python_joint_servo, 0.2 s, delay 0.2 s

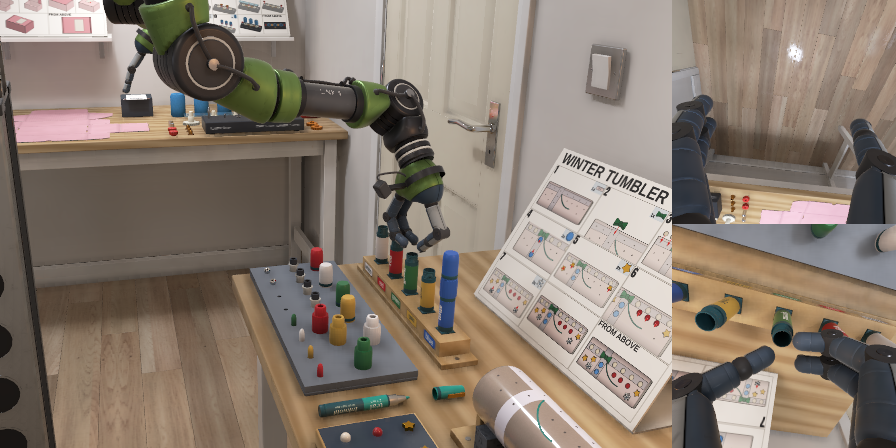R joints -10 12 69 -40 -80 -88, 544 -210 96, 0 0 -100, -26 97 0, 15, tips 0 -17 130, 12 16 130, -12 16 130. L joints 65 32 64 -38 -110 -74, 253 741 238, 0 0 -100, -100 0 0, 126, tips 0 75 145, 12 -74 147, -12 -74 147. Torso joints 841. Base. Camera 22 -1178 519, 34 88 -33, 93 -36 2
right.servo_j([-0.172, 0.218, 1.200, -0.704, -1.392, -1.540])
right.gripper.move(0.015)
right.move_thumb(0.000, -0.017, 0.130)
right.move_index(0.012, 0.016, 0.130)
right.move_middle(-0.012, 0.016, 0.130)
left.servo_j([1.135, 0.550, 1.117, -0.669, -1.922, -1.290])
left.gripper.move(0.126)
left.move_thumb(0.000, 0.075, 0.145)
left.move_index(0.012, -0.074, 0.147)
left.move_middle(-0.012, -0.074, 0.147)
torso.move(0.841)
base.move(0.000, 0.000, 0.000)

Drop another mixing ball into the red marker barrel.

right.servo_j([-0.230, 0.141, 1.349, -0.698, -1.497, -1.530])
right.move_middle(-0.012, 0.015, 0.131)
